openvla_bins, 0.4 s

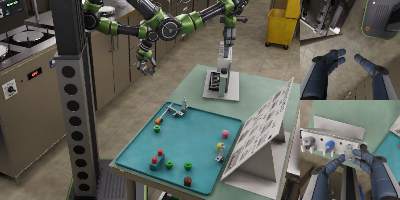R 377 -277 1638, 0 88 47, 10 47 -88, 13, tips 0 -17 145, 12 14 146, -12 12 145. L -10 -160 1945, 19 84 51, -98 19 7, 20, tips 0 19 145, 12 -18 147, -12 -18 147. Base. Camera 1772, 0 -86 -51

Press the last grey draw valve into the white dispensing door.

128 135 132 128 128 128 0 128 128 128 128 128 128 128 128 128 128 128 128 128 128 128 42 128 128 128 128 128 128 128 128 128 128 128 128
